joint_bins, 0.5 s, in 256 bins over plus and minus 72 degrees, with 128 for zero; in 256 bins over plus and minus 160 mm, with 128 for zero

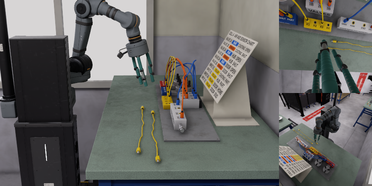R joints 52 60 4 109 -11 63 -94, 46 -460 1003, -1 -25 -97, -62 -76 20, 52. Torso joints 683. Base. Camera -1587 -400 1444, 96 -2 -29, -2 -100 -1

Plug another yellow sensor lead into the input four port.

151 118 148 106 131 165 118 103 128 128 128 128
